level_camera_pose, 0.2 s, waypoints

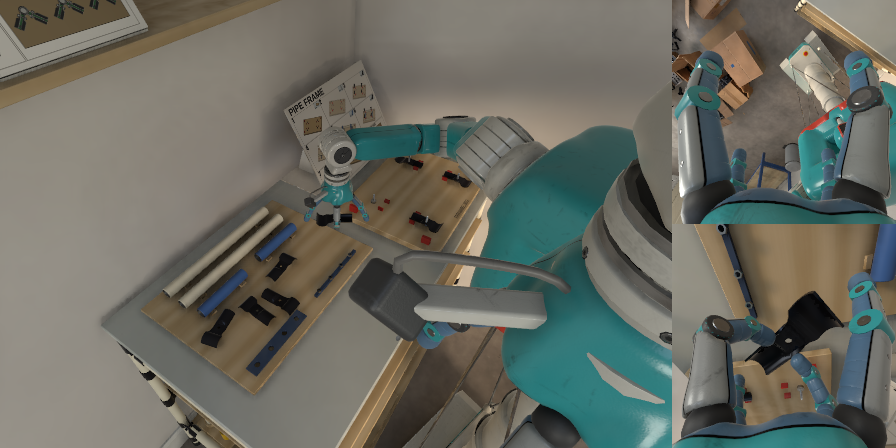R 4 700 739, 0 100 0, -1 0 100, 25, tips 0 -20 111, 75 0 122, 0 19 112, -76 0 122. L 106 223 74, 0 100 0, -63 0 78, 126, tips 0 73 123, 73 0 123, 0 -73 123, -73 0 123. Base. Camera 1616, 0 70 72, 100 0 0
R501675435500600500499500600025t500500500i500500500m500500500r500500500 L527556268500600500437500578126t500500500i500500500m500500500r500500500 B500500500

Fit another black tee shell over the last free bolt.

R510676448501600501518499598010t500509494m500486492 L526556268
